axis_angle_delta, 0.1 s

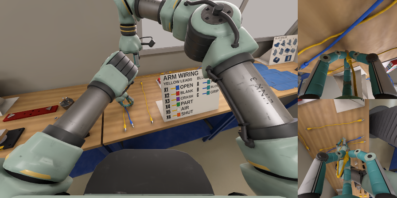R 551 78 328, 0 1 -100, -90 44 0, 7, tips 0 -13 144, 10 5 143, -10 5 143. L 585 138 33, 11 -42 -90, 95 31 -2, 8, tips 0 13 145, 9 -5 144, -11 -7 144. Base. Head 0 46. Camera 108 1 578, 69 0 -72, 0 -100 0

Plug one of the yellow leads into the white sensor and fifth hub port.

right position: 0.0 0.0 0.0; gripper: 2.2; thumb: 0.0 2.4 -1.6; index: -2.9 -1.9 -2.7; middle: 2.7 -1.9 -2.4
left rotation: 0.54 -0.71 -0.45 0.1; gripper: 0.4; thumb: 0.0 -1.8 -1.1; index: -2.1 1.2 -1.6; middle: 2.1 1.4 -1.6
base: 0.0 0.0 0.0
